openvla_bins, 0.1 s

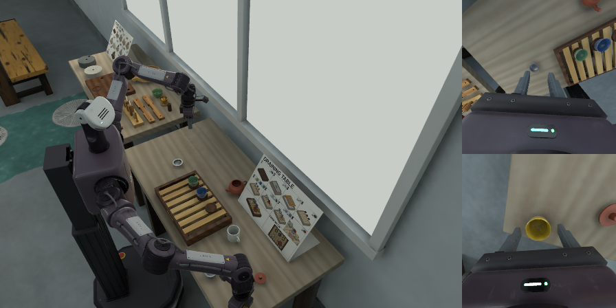R 40 608 1386, 1 72 69, 57 -57 59, 76. L -209 -156 1806, 1 73 69, 0 69 -73, 37. Base. Camera 1440, -1 -73 -69

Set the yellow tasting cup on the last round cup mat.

128 130 130 128 128 128 176 128 128 128 128 128 128 86 128 128 128
